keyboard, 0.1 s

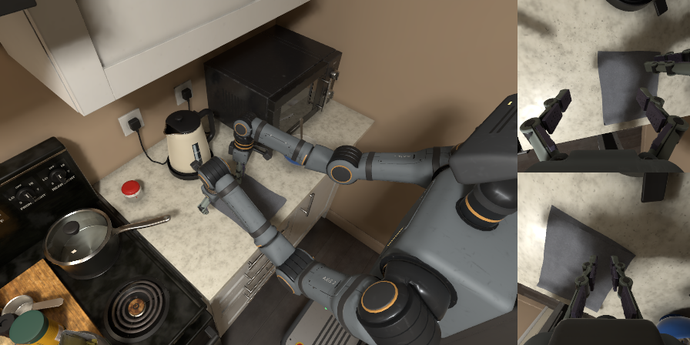R -34 856 678, -9 99 -12, 26 14 95, 22. L -96 803 543, -4 95 30, 67 -20 72, 106. Camera 1816, 3 78 63, 100 -4 0

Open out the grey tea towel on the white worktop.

L> a4 f4 w6 k1 x19
